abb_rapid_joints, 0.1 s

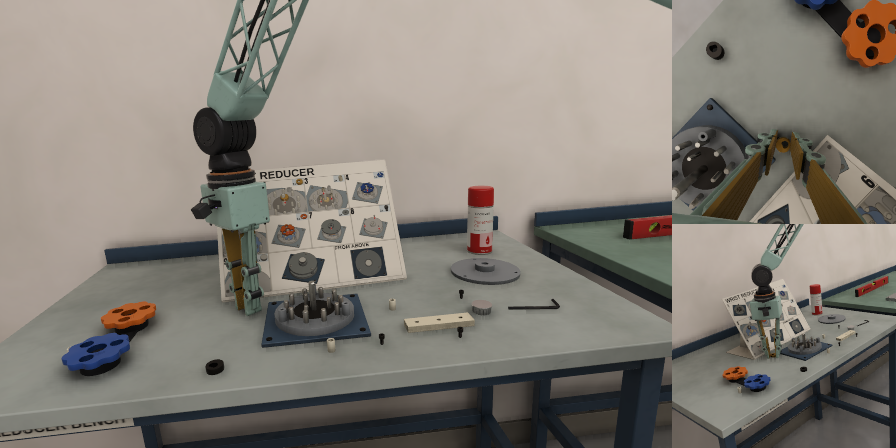R joints 41 51 91 0 39 103, 682 -559 25, 0 0 -100, 60 -80 -1, 26. Torso joints 153. Base. Camera 548 222 367, -7 -97 -25, -99 9 -6
MoveAbsJ [40.6,51.1,90.6,0.1,38.6,102.5], vmax, fine, tool0;
g_MoveTo 26.4;
Set_torso [153.3];
Set_base [0.0,0.0,0.0];

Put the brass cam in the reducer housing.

MoveAbsJ [40.7,49.5,91.4,0.1,39.4,101.2], vmax, fine, tool0;
g_MoveTo 0.0;
Set_base [-0.2,0.0,0.0];
